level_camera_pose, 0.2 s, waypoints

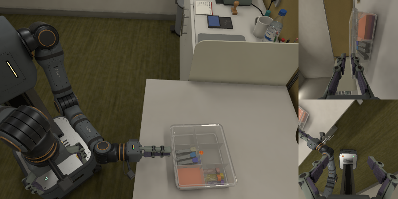R -223 591 215, 0 100 0, -76 0 -65, 106. L 57 816 384, 100 6 4, -6 100 -1, 15. Camera 900, 0 79 61, 100 0 0
R444648304500600500424500435106 L514704346600506504494600499015

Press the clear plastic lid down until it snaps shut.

L514699346599515498485599500000
